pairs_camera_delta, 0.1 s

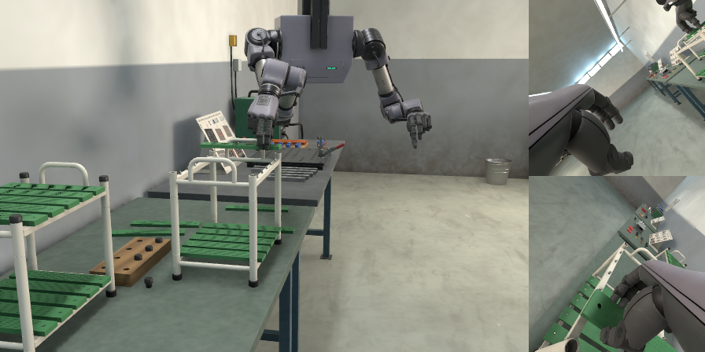R 5 -91 1555, -8 97 23, -22 21 -95, 36, tips 15 18 124, 22 68 125, 5 69 125, -12 43 56, -28 40 50. L 522 -123 1894, -3 89 -45, 15 45 88, 43, tips 15 -18 124, 23 -76 126, 5 -75 126, -11 -40 66, -27 -38 60. Base. Camera 556, 0 -98 -21

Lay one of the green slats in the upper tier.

R: position x=+0 y=+20 z=+4 rotation rx=-0.1 ry=+0.0 rz=+0.1 grip=-15 thumb thumb_x=+4 thumb_y=+38 thumb_z=-12 index index_x=-2 index_y=-19 index_z=-6 middle middle_x=+0 middle_y=-17 middle_z=-7 ring ring_x=+0 ring_y=+0 ring_z=+0 little little_x=+0 little_y=-1 little_z=+1 | L: position x=+0 y=+0 z=+0 grip=-1 thumb thumb_x=+0 thumb_y=+0 thumb_z=+0 index index_x=+0 index_y=+0 index_z=+0 middle middle_x=+0 middle_y=+0 middle_z=+0 ring ring_x=+0 ring_y=-1 ring_z=-1 little little_x=+0 little_y=+0 little_z=-1 | base forward=+0 left=+0 turn_left=+0.0
